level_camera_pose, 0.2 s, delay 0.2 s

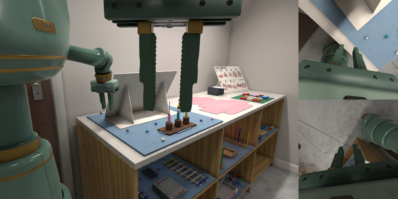R 19 39 176, 0 100 0, -99 0 11, 26. L -187 207 753, 4 99 13, 95 0 -30, 26. Base. Camera 1142, 0 23 97, 100 0 0
R505510294500600500401500511026 L453552438504599513595500470026 B500500500

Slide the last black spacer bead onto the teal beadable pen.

L436558451502599514599500485026
